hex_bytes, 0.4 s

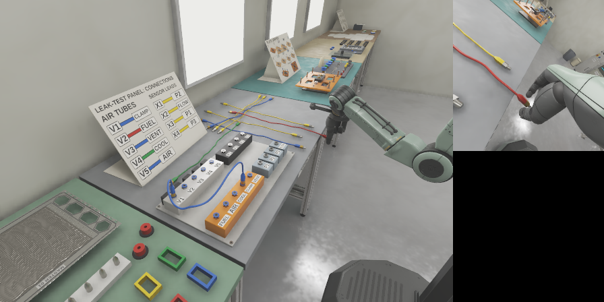R 452 565 964, -1 100 -1, 52 2 86, 17, tips 19 31 149, 20 81 150, 8 52 89, -14 49 79. Base. Camera 1410, -1 55 84, 100 2 0

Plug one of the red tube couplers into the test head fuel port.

7CE7F76AD7C0708802D9D800800800800800800800800800800800800800800800
